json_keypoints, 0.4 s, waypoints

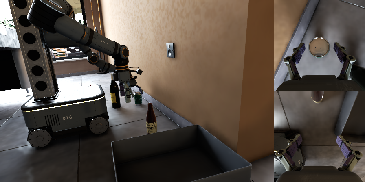R 308 -369 255, 0 0 -100, 0 -100 0, 106. L 538 184 96, 23 -56 -80, -93 -38 0, 91. Camera 145 -1145 508, 27 93 -26, 95 -30 -9
{"right": {"points": [307.8, -368.9, 375.1, 307.6, -305.7, 255.2, 307.5, -431.6, 255.0]}, "left": {"points": [510.4, 251.6, 191.3, 486.2, 163.2, 96.1, 588.9, 205.2, 95.5]}}

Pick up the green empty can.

{"right": {"points": [307.6, -368.7, 375.0, 307.5, -305.5, 255.1, 307.5, -431.5, 254.9]}, "left": {"points": [510.9, 249.6, 186.8, 500.4, 167.3, 90.9, 576.2, 198.6, 90.8]}}
